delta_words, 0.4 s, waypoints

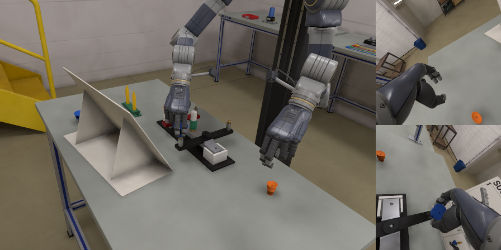R 3 508 858, 0 100 2, -10 2 -99, 32, tips 15 21 124, 24 67 125, 5 69 125, -10 43 56, -22 42 51. L 236 442 624, 0 100 0, 67 0 74, 37, tips 15 -21 124, 24 -73 125, 6 -73 125, -10 -40 66, -21 -39 60. Base. Camera 635, 2 50 87, 100 -5 0

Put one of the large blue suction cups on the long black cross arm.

R down 4 close 15t502529491i498486495m500485494r500500500l500500500 L right 0 close 1t501499500i500499500m500501500r500500500l500500500 B500500500
